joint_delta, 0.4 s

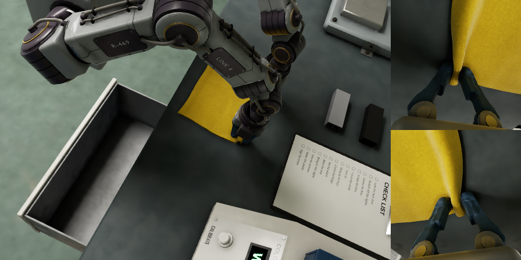R joints 131 -14 14 90 1 -41 -68, 426 -81 529, -3 0 -100, 100 -5 -3, 16. L joints 128 -10 21 88 13 -41 -80, 432 79 529, -2 0 -100, -100 4 2, 8. Torso joints 452. Base. Camera 374 -550 1303, -6 48 -87, 91 39 15

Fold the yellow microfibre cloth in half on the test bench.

R514502518538520538498488 L514503507536501531508498 B500500500
